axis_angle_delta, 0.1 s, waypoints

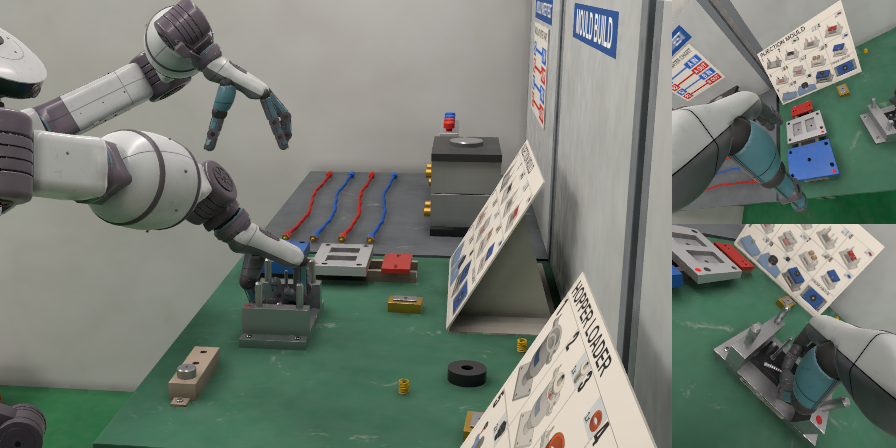R 694 -260 828, 1 0 -100, 100 1 1, 0, tips 24 47 133, 28 68 135, 9 54 88. L 658 51 1075, 0 0 -100, -100 0 0, 119, tips 21 14 152, 30 -130 154, 6 -130 154. Camera 598 -1798 1381, 12 96 -25, 99 -13 -1

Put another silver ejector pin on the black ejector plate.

right position: 0.0 0.0 1.8; thumb: 0.1 0.3 -0.1; index: 0.1 -0.4 -0.2; middle: 0.0 0.0 -0.7
left position: 0.0 0.0 0.0
